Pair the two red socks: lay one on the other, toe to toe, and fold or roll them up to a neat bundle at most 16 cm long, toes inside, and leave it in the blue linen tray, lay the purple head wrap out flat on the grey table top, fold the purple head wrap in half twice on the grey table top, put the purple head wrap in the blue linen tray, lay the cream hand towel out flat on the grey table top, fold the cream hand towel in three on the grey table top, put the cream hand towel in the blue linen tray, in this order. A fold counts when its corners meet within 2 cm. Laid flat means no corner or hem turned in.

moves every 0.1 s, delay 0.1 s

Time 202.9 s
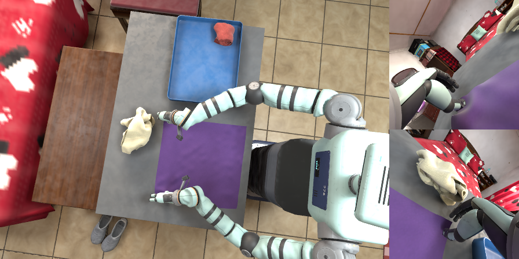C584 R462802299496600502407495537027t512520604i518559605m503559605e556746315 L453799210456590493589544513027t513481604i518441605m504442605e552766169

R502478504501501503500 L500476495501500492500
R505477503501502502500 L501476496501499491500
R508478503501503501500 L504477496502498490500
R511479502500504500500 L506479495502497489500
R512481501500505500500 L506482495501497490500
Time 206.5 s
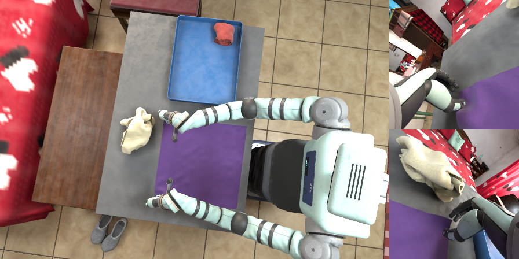C584 R463805301498600502416498555027t512520604i518559605m503559605e555770305 L452803206499600499595501530027t513481604i518441605m504442605e543775186

hold
hold
R502498500 L502498500
hold
R501500500 L502500500
R501501500 L501501500
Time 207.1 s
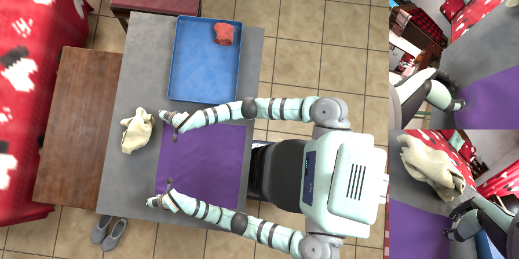C584 R463806301498600501416498555027t512520604i518559605m503559605e555771305 L452804206500600500595500530027t513481604i518441605m504442605e543775186

R502501500 L501501499
R502502500 L501502499
R501502500 Lt500499501
hold
R500503500t500500501 Lt499499501
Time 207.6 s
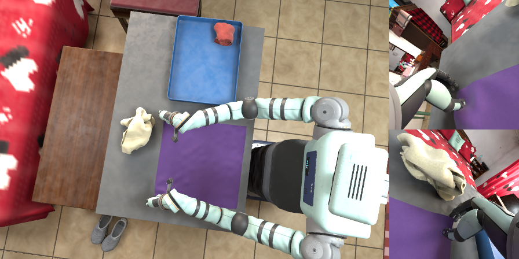C584 R463807301498600501416497555026t513520604i518559605m503559605e555770305 L452804206500600500595500530026t513480604i518441605m504442605e543775186

hold
R501502500 Lt499500500
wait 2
R501502500500500500500t500503500i500497500m500497500 Lt499496500i500503500m500503500
R501502499499500498500t500505500i500495500m500495500 L502502500500500499500t499494500i500506500m500505500
R502502498498499497500t500505500 L502502500500500497500t500494500
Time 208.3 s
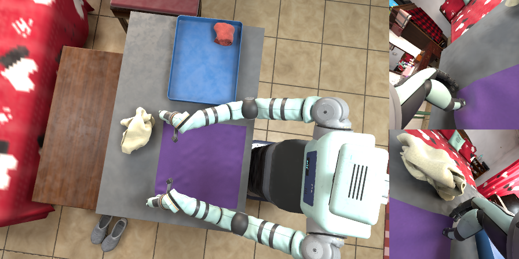C584 R463807301498600501416498555025t513521605i518558605m503558605e555770305 L452804206500600500595500530025t513480605i518441606m504442605e543774186

R502502498498499496500t500505500i500495500m500495500 L502502501500501496500t500494500i500506500m500505500
R502502498498500496500t500505500i500494500m500495500 L503502501501501496500t500495500i500507500m500505500
Rt500505500m500495500 L503502501501500497500t500495500i500507499m500505500
R503502499t500505500i500493500m500495500 Lt500495500i500508499m500505500
Rt500505500i500493499m500495500 Lt500494500i500508499m500505500
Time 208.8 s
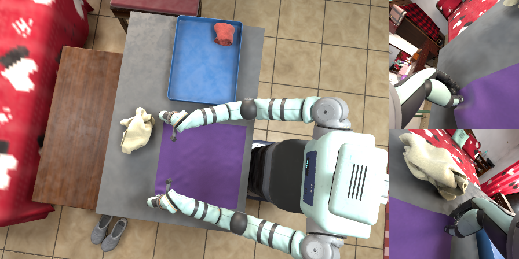C584 R463807300503600498416504555012t513528605i518553606m503551605e554769304 L452804206505600501595494530010t513471605i518448606m504450605e542773187

R502502500t500505500i500493499m500495500 Lt500494500m500505500
Rt500505500i500492499m500495500 Lt500494500i500506500m500505500
R502501500t500505500m500495500 Lt500493500i500506500m500505500
Rt500506500i500495500m500495500 Lt500493499i500507499m500505500
R502501500500500499500t500508499i500494498m500494499 Li499507498m500505500
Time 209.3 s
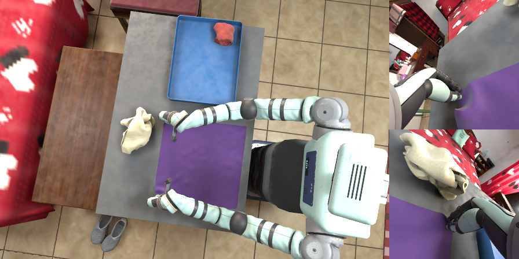C584 R463807300503600498416504554000t513533605i518546606m503544606e554769304 L452804206506600501595494530000t513465605i518455606m504457606e542773187

Rt500504499i499493498m500494499 Lt501492498i499506498m500503499
Rt500510497m500495498 Lt501488496i498508497m500503498
Rt501515495i498492497m501494497 Lt502485495i498510496m500504498
Rt501519494i499490496m501494497 Li499510496
hold
